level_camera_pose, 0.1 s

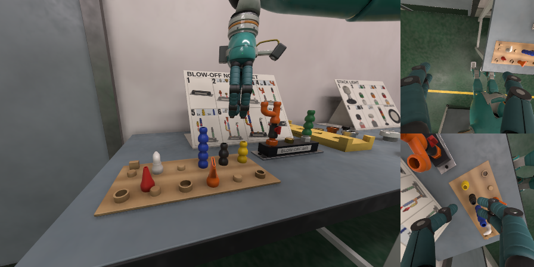R 86 27 316, -1 100 -2, -19 -2 -98, 35, tips 0 -26 145, 12 26 147, -12 26 146. L -335 -174 192, 0 100 0, 96 0 27, 126, tips 0 75 145, 12 -74 147, -12 -74 147. Base. Head -16 15. Camera 163, 0 26 97, 100 0 0
R521507329499600498481498402035t500500500i500500500m500500500 L416456298500600500596500527126t500500500i500500500m500500500 B500500500 E500500

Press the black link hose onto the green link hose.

R516514327500600500471500404035
